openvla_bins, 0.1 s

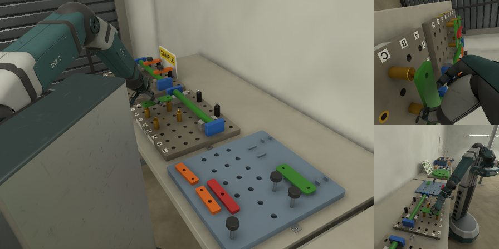R -127 -101 1249, 60 47 65, -47 -45 76, 25, tips 15 20 124, 16 73 125, 6 45 63. Base. Camera 1529, -6 -84 -54

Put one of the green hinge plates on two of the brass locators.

128 129 129 128 128 128 25 128 128 128 128 128 128 128 128 128 128 128 128
